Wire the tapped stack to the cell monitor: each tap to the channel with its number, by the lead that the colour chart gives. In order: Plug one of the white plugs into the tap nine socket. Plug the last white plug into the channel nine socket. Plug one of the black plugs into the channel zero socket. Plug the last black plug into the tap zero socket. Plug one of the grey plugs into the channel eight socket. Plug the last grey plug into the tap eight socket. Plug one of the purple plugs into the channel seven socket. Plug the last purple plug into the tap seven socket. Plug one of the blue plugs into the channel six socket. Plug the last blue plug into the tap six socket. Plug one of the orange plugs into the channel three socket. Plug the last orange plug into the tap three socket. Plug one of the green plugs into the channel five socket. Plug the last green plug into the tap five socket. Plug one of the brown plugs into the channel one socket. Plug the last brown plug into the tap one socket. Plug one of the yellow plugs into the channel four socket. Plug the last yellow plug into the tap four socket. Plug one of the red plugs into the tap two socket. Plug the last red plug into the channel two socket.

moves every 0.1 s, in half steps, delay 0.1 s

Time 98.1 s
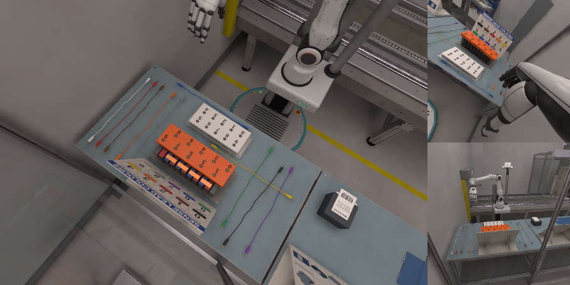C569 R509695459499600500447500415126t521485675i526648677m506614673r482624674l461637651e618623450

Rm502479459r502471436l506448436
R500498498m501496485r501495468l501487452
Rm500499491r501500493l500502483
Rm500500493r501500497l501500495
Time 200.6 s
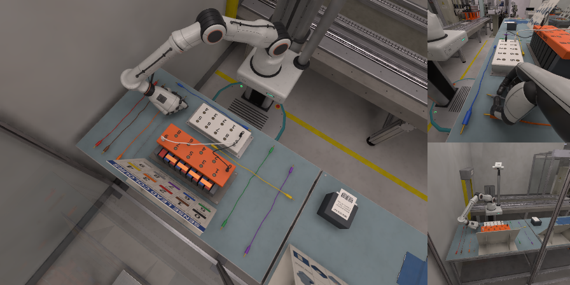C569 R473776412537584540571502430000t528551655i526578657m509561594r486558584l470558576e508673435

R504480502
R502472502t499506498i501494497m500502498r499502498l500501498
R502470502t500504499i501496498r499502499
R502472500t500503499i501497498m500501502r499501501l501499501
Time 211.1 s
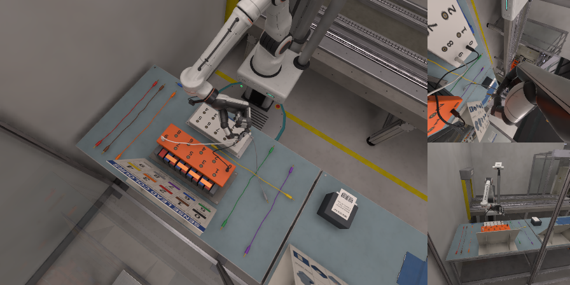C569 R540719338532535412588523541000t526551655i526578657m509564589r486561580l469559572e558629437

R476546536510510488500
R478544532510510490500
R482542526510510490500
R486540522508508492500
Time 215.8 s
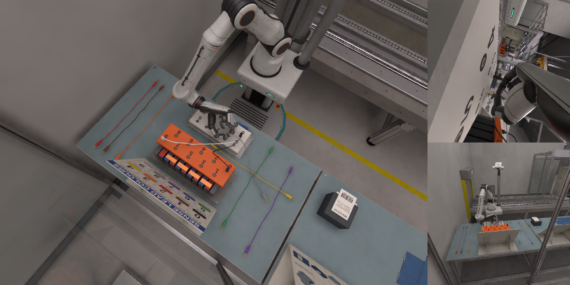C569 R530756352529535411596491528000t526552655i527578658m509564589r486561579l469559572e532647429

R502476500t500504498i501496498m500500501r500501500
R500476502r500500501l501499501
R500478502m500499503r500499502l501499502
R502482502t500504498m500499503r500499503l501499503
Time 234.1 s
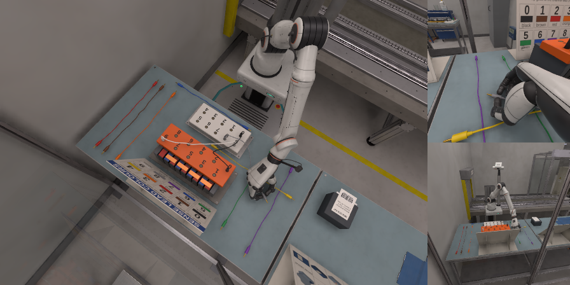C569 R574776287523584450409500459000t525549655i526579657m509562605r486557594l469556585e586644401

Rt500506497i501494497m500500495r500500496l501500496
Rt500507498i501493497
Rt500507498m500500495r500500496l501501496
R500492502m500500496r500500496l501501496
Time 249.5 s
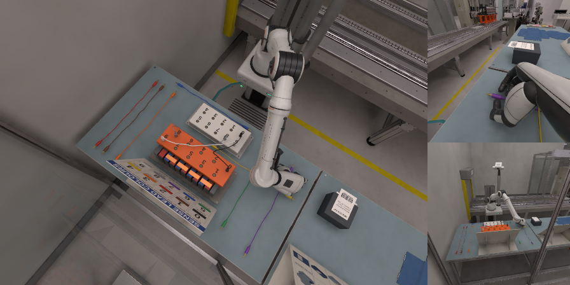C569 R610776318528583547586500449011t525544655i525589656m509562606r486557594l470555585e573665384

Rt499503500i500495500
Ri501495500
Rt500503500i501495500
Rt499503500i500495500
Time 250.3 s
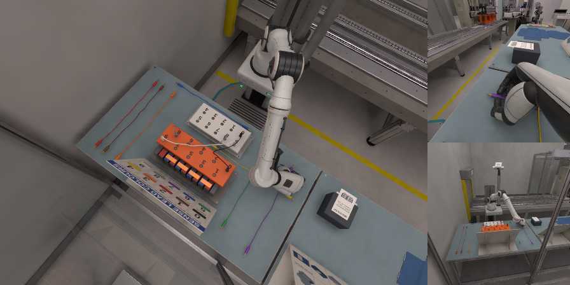C569 R610776318528583547586500449000t525549655i526579658m509561605r486557594l470555585e573665384

Rt500503497i501497497m500500497r500500498l500501498
Rt500505497i501495496m500499495r500500496l501500496
Rr500500496l501501496
Ri500497499m500500495r500500496l501501496
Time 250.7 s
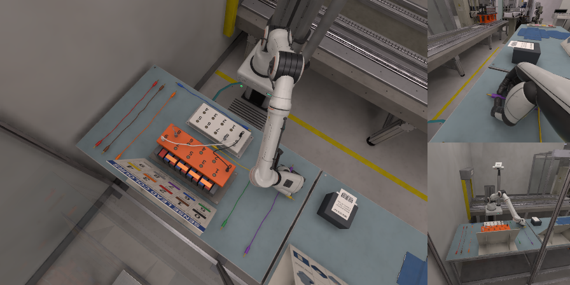C569 R610776318528583547586500449000t525550654i526578656m509561601r486557590l470556581e573665384

Ri500496499m500500495r500500496l501501496
Rt500506498m500500496r500501496
Ri501495498m500500496r500501496l500501497
Rm500500496r500501496l500501497
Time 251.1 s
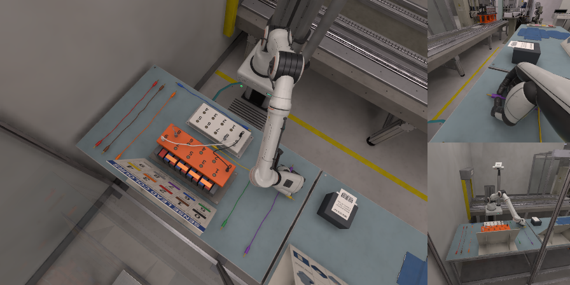C569 R610776318528583547586500449000t525550654i526578657m509561596r486557586l470557577e573665384

Rt500508497i501493496m500501496r499501496l500501497
R500486502t501512495i502489494l500501498
R502468502t502515494i503487493m500502498r499502498l500501498
R506440500498500500500t502510496i502491495m500501497r500502498l500501498
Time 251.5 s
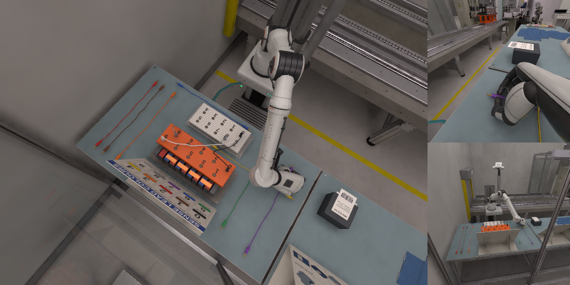C569 R610775318528583548586500449000t525551654i526577656m509562592r486558582l469559574e573665384

R510420498496500502500t501508497i501493497m500502498
R516400492492498502500t501509496i500492496r500502498
R520390490490496504500t501511495i501490495
R522380488484496506500t502512494i502488493
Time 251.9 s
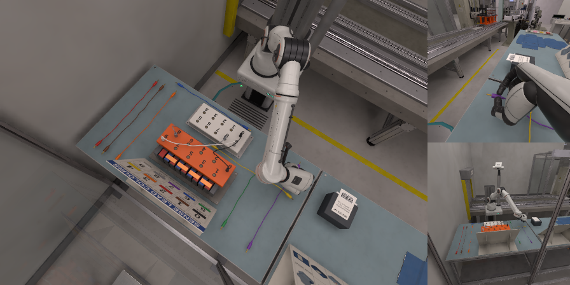C569 R613757316527586544586499449000t525551655i526577657m509564589r486561579l469559572e575656390

R520372486476494506500t502514493i503487492
R508364484470494508500t502516492i503485491
R496366486466492510500t502518491i503484490
R484366486464492510500
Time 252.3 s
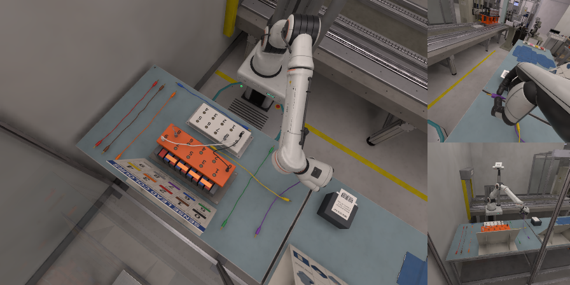C569 R615729312520594527588495453000t525551654i526577656m509564589r486561579l469559572e579643402

R474372490464492510500t502516492i502485491m500500499
R468384492464492510500i499484490
R468396498464492512500t503518491i499483490
R468418506464492512500
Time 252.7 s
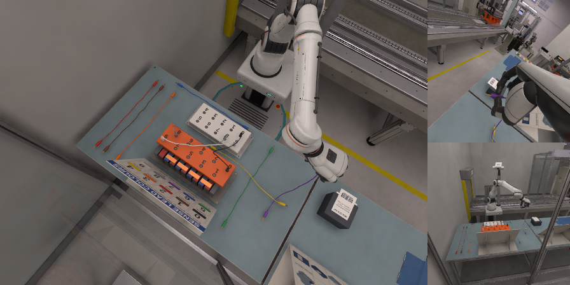C569 R609703308511599501591490461000t525551655i532577657m509564588r486561579l469559572e580633417

R470434516462492511500
R468456528464492512500t503516492i501485491
R465470540464492512500t504517491
R461490551462492511500t504516492i503486491
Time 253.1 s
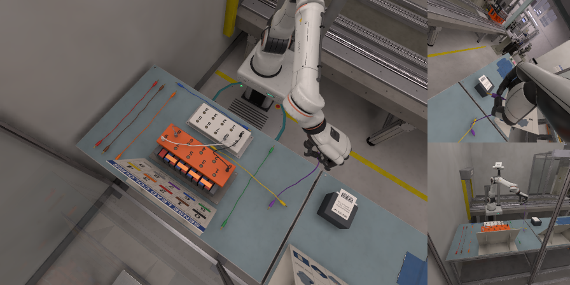C569 R602691310503596473594488469000t524551655i526577657m509564588r486561579l469559572e581626432

R453502561462492511500i503485491
R437512567464492512500t503517491i502484490
R421518567466492512500
R403524567466492512500
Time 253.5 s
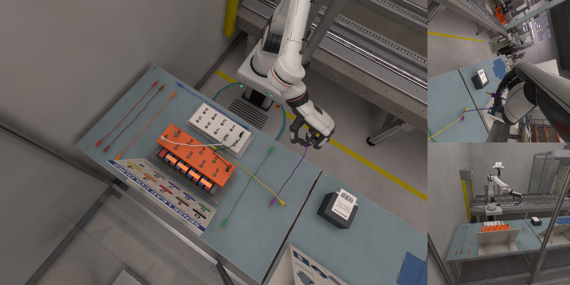C569 R590691322498585447597489478000t525551655i527577657m509564588r486561579l469559572e584622455

R389528567466492512500
R379534564466492512500
R375542562466492512500
R375554562468494512500
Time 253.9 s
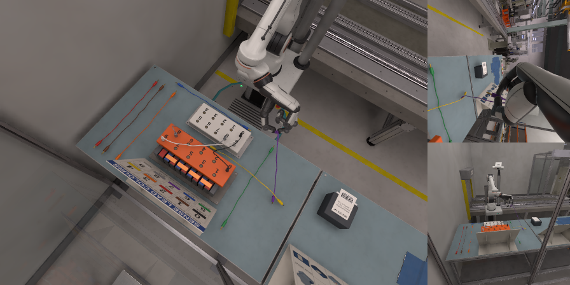C569 R566696335495566425599492487000t525552654i527577657m509564588r486561579l469559572e589623467

R379564560470494512500
R387576557476496510500
R391588555484498508500
R399598551490498506500
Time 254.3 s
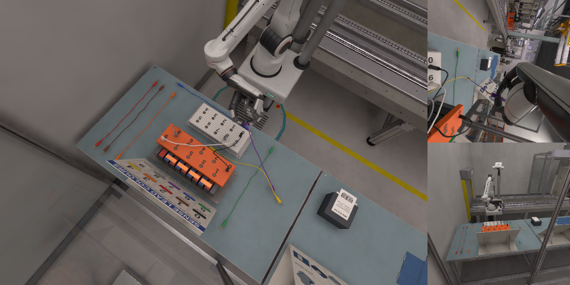C569 R541710348495547412600496493000t525552654i527577657m509564588r486561579l469559572e583622458

R409604547494500504500
R423606539
R438602533t504517491
R456584521
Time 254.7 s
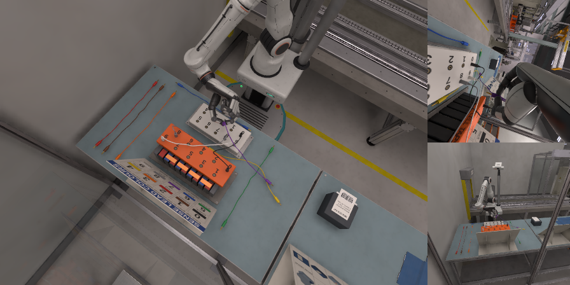C569 R522732357495541409600498494000t525552654i527577657m509564588r486561579l469559572e560627447

R474570516
R486548508
R496528504
R500512502
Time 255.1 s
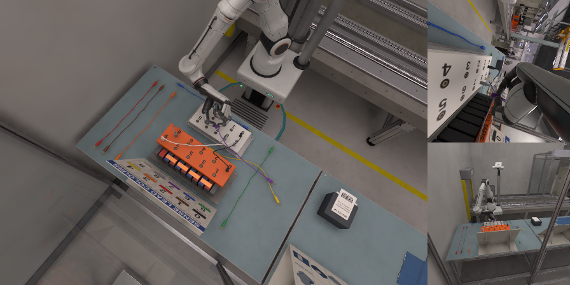C569 R517745360495542409600498493000t525551654i527577657m509564588r486561579l469559572e546633443

R500504502t504516492i502486491
Rt503511495i501490494
Rt503508496i501493496r499501499l500500499
hold
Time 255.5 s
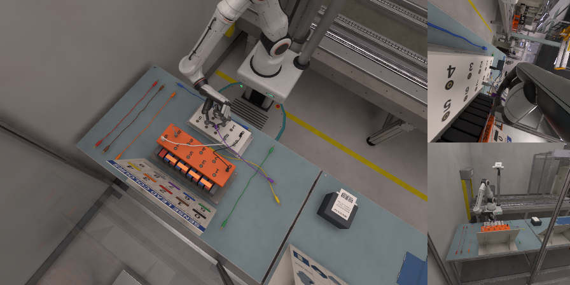C569 R517746360494543410600498493000t526551655i526577657m509564588r486561579l469559572e545633443

hold
Rl501500501
hold
R502500500
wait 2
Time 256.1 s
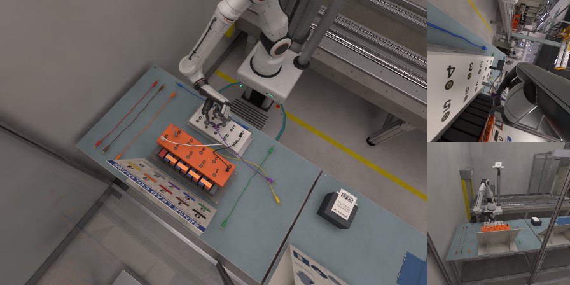C569 R517746360494543410600498493000t527551655i527577657m509564588r485562579l469560572e545633443

R502498500
hold
R502500502498500500500
R502504502496500502500
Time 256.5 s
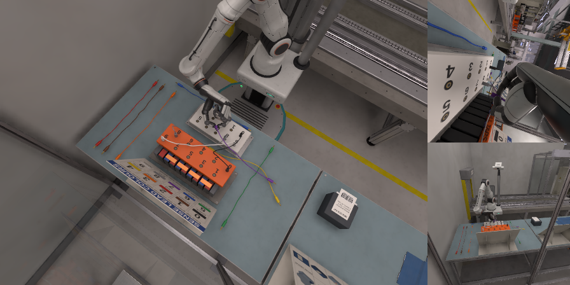C569 R517746360494543410600498493000t527551655i527577657m509564588r485562579l469560572e545633443

R502512502494500504500
R504522502486500508500
R504530504482500512500
R502528504488500508500
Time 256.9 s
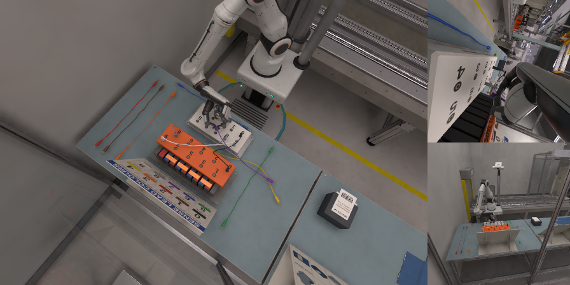C569 R517750360493535407600502493000t527551655i527577657m509564588r485562579l469560572e543635442

R502524502
R502518500t501508497r500500501
R502514500500500500500
R500510500
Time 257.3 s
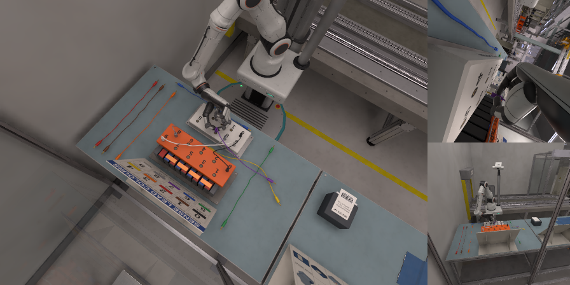C569 R517755360492532405600504493000t527551655i527577657m509564588r485562579l469560572e537638441

R500508502r500500499
hold
hold
Rt502510496i501491495m500500501
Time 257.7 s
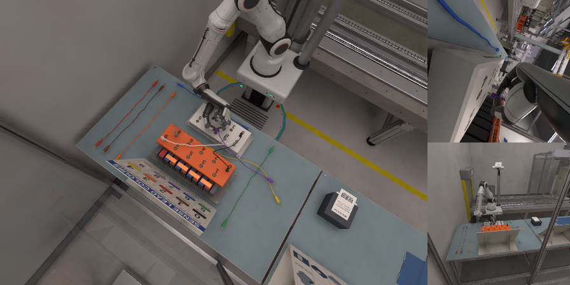C569 R517756360492531405600504493000t526551655i527577657m509564588r486561579l469560572e536639440

Rt502511495i502489494
R502502500t502510495i502491495m500500499l500500499
R500506500t502508496i501493496m500500499
R500512502t502510496i501491495
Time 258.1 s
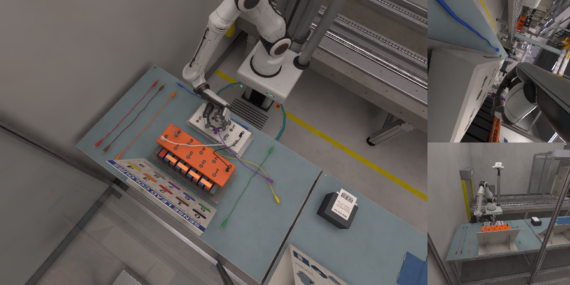C569 R517756360492532405600504493000t526551655i527577657m509564588r486561579l468560572e536639440

R498516502t502511495i501489494m500500501l501500501
R500516502t502513494i502488493
R500516502t503515493i503486492
R500520500t504516492i503485491
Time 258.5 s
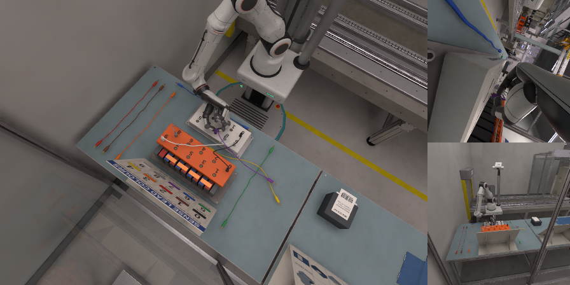C569 R517759361492531405600504493000t525551654i526577657m509564589r486561579l468560572e534641440

R500522500t505517491i504484490
R500520500
R500514502t503517492i504483490
hold
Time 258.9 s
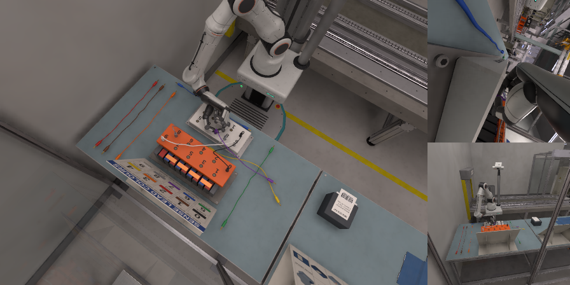C569 R517761361492531405600505493000t524552654i526578657m509564589r486561579l468560572e532642439

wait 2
R500504500t503513494i503487492
R500500500t501504498i501495498
Rt500499500i500501500
R500500502t500498500
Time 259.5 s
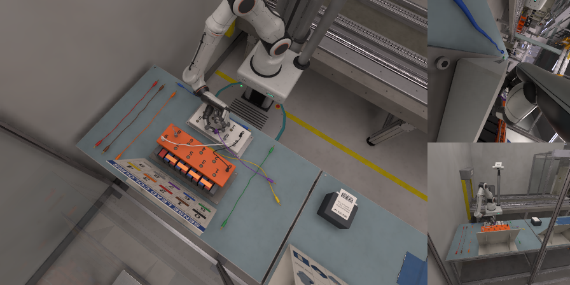C569 R517762361492532406600504493000t523552654i526578657m509564589r486561579l468560572e532642439

Rt500498500i499502500
Rt500497500i499502500
Rt500495500i499507499m500499502r500499502l500499502
Rt501491501i498513499m500499508
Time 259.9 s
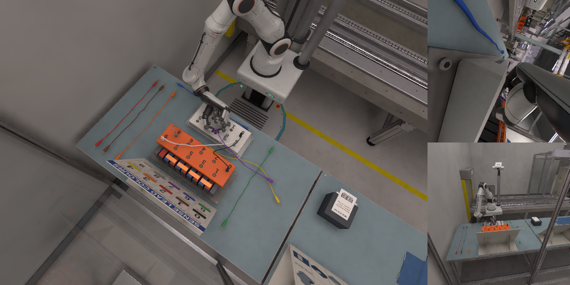C569 R517762361492532405600504493003t522549654i526581657m509564589r486561579l468559572e532642439

Rt502494500i499509499m500499508r500497508l501497507
Rt501498500m500500509r500498505l501499504
Rt501500500m499499508r500498509l501498507
Rm499499507r500499507l501499506
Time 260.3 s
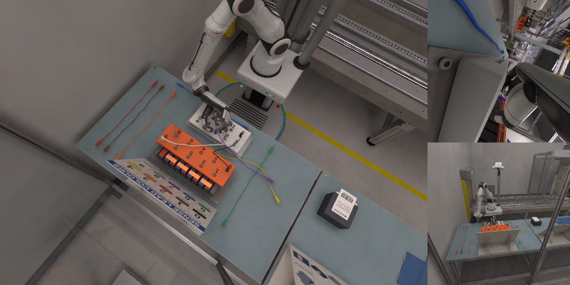C569 R517762361492532405600504493014t524542655i524591656m509563600r486558586l469557578e532642439

R502498502m500500503r500499506
R502490500i500499500m500500502
R500480498l501500501
R500472496
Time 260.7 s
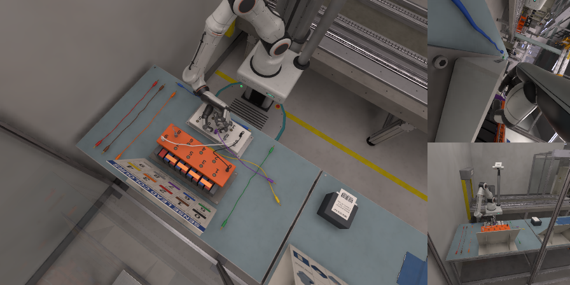C569 R517760361492532406600504493013t524542655i525591656m509562605r486557593l470556584e533641439

R500470496
R502476496
R500484498
R500492500
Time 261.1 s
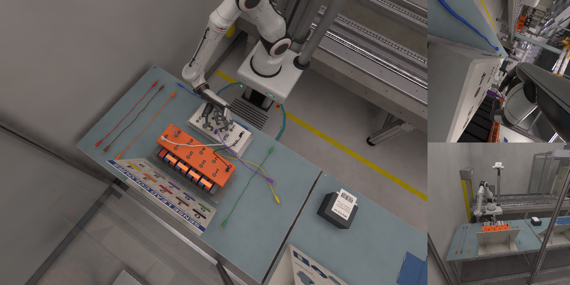C569 R517755360492532406600504493013t524542655i525591656m509561605r486557594l470556584e537638440

hold
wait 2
Rt500505500i500495500
hold
Ri501495500
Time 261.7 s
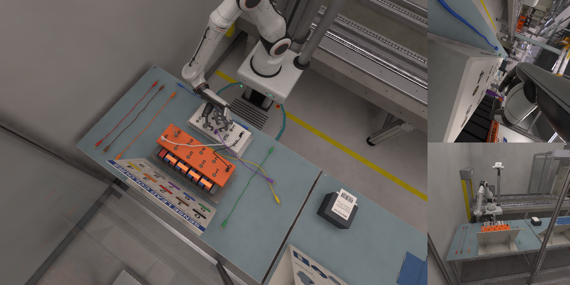C569 R517755360492532405600504493009t524545655i525589657m509561605r486557594l470556584e537638440

Rt500502500i501495500
Rt500502500i501495500
Rt500503500i500495500
Rt500503500i500495500
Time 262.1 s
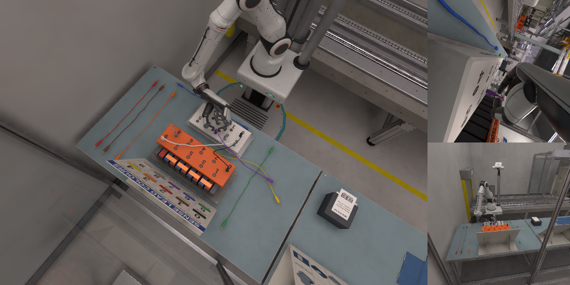C569 R517755360492532405600504493003t524548655i526583657m509562605r486557594l470556584e537638440

Rt500504500i500495500
Rt500504500i501494500
Rt500504500i501494500
Rt500504499
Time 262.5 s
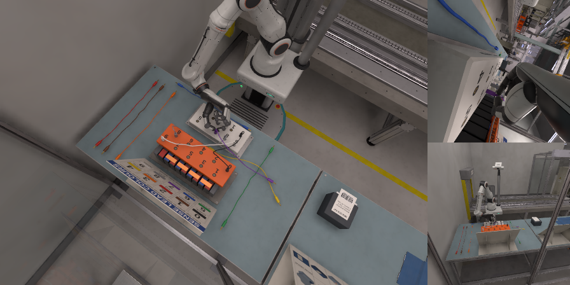C569 R517755360492532405600504493000t524553655i526577658m509562605r486557594l470556584e537638440

Rt500505499i500500499
Rt500504498i500495497
Rt501510495i502488494m500500496r500501497l500500497
Rt502515491i503482490r500500496l501500496
Rt503517491i504481489m500500495r500500496l501501496
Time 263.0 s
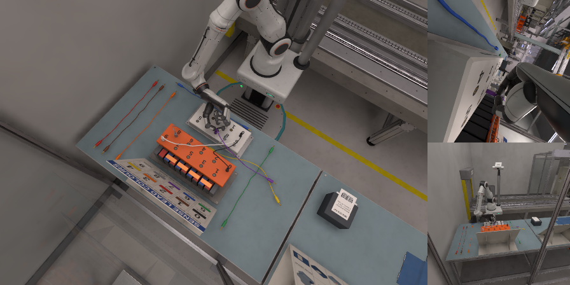C569 R517755360492532405600504493000t524555655i526576657m509562604r486557593l470556583e537638440

R500500500m500500495r500500496l501501496
Rt502514493i502485491r500500496
Rt502511495i502488493m500500496r500501496l500501497
Rt502508496i502490495m500500496r500501496l500501497
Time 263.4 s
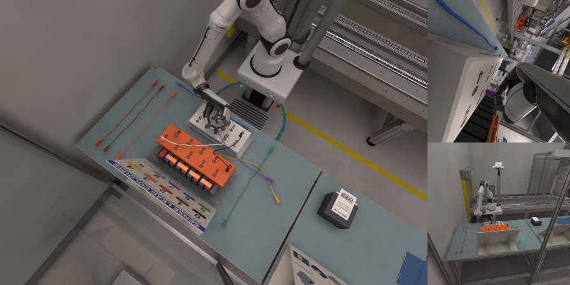C569 R517754360492532405600504493000t524556654i527574657m509562597r486557587l470557578e537638440

Rt502506497i502493496m500501497
R500502500t501503499i501496498m500501501r499501500l500500501
R500506500m500500503r500500503l500499503
R500508500i500495497m500499504l501499503
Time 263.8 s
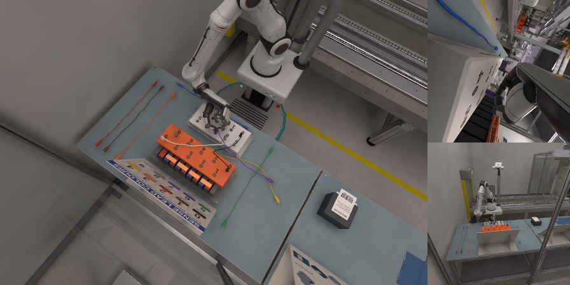C569 R517754360492532405600504493000t524555654i527574657m509563594r486558584l470558576e537638440

R500510500m500500503r500500503l501499503
R500514500m500500503
R500516500
R500516498
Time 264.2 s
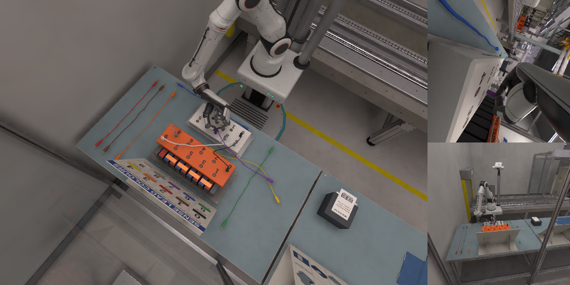C569 R517756360492531405600505493000t521555654i526576657m509562599r486558588l470556580e536639440

R502518498
R502516498
Rt504505498i502492496
R500514498
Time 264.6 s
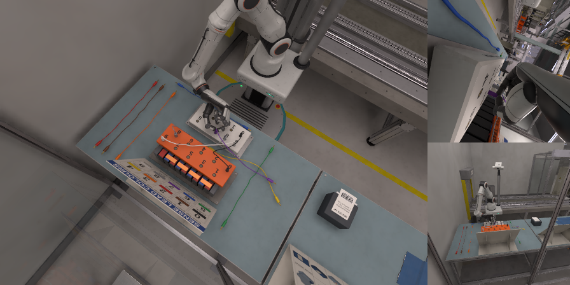C569 R517756360492531405600505493000t521554654i526576658m509562599r486558588l470556580e536639440

Rt504507498i502491496m500500499r500500499l500500499
hold
Rt504508497i502490495m500501498r500500498l500501498
hold
R500510498t504507497i502491495m500500499l501500500
R500504498t503499499i500500497m500500503r500500503l501500502
R500500498t502491500i498511498m500498505r500501505l501498504
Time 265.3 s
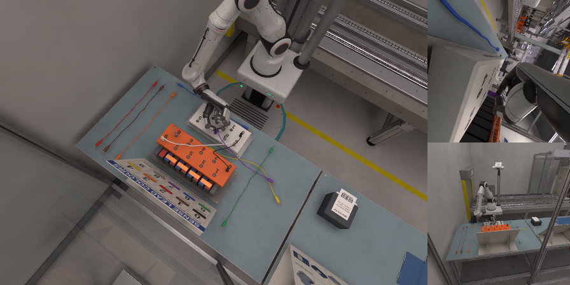C569 R517756360492532406600504493000t522554654i527577657m509562598r486558587l470557579e536639440

Rt502488501i498514499m500500503l501498504
Rt501489501i498513500m500500503r500500503l500499504
Rt500495501i499505501m499500503r500499502
Rt500499500m499500503
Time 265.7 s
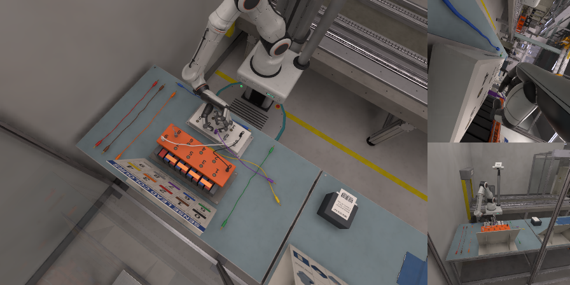C569 R517756360492532406600504493012t524543655i525591656m509562602r486558592l470555583e536639440

R502500502m500500502r500499502
hold
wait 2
R502494510500502500500
R504490518502506498500
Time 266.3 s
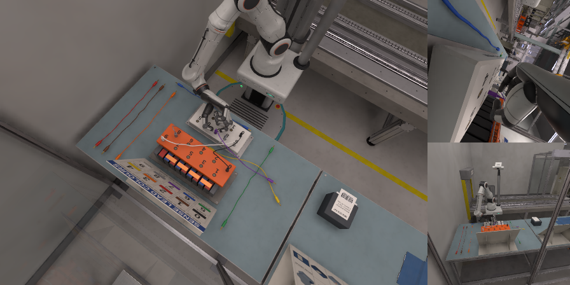C569 R517756360492532405600504493013t524543654i524591657m509561605r486557594l470555584e536639440

R508482526506514494500
R512474530512520488500
R520464528522524480500
R526458518530526472500
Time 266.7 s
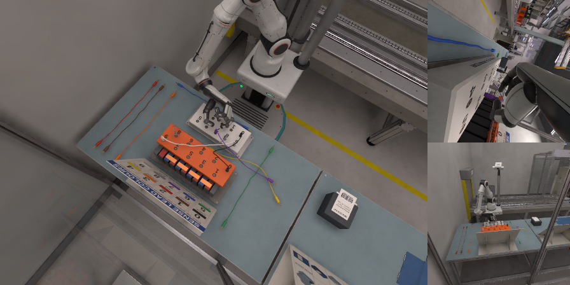C569 R518753365485537408599500484013t524543654i524591657m509561605r486557594l470555584e542634444

R534462500534522468500
R538470485536518466500
R542474469536518464500
R547480461532520464500
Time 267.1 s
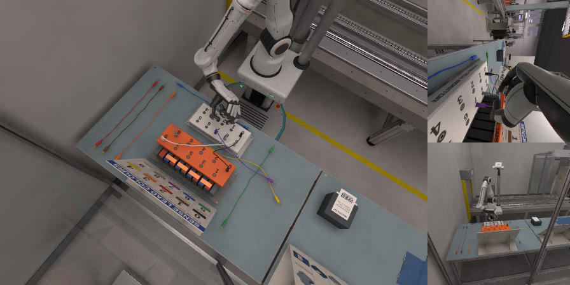C569 R525747366481562424592484464013t524543654i524591657m509561605r486557594l470555584e562626449

R551484453531526462500
R553488449529530462500
R553492445525532462500
R553494443523534462500
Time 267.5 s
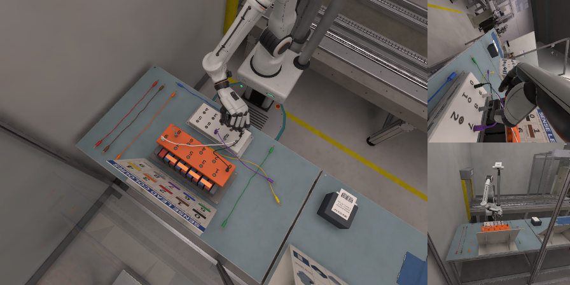C569 R537744356490585448574471439013t524543654i524591657m509561605r486557594l470555584e573623450

R553498443518536464500
R551500445516538464500
R551504445514540464500
R547506447512542464500
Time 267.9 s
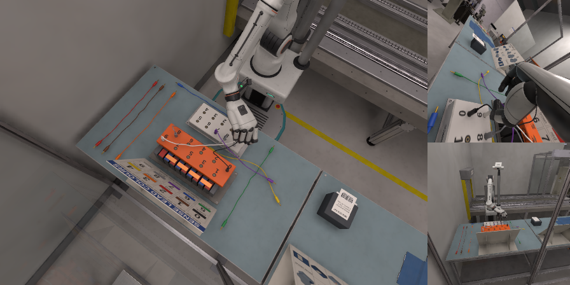C569 R548745345501593462548466419013t524543654i524591657m509561605r486557594l470555584e575623449

R545510451512542464500
R543510453510542466500
R539510457508542466500
R535512462508544466500
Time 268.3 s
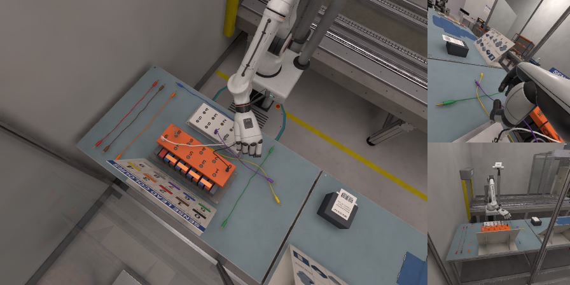C569 R558746334516594470511468406013t524543654i524591657m509561605r486557594l470555584e576624446

R535516462510544464500
R537520460511542462500
R537526456510538464500
R539532455512536466500
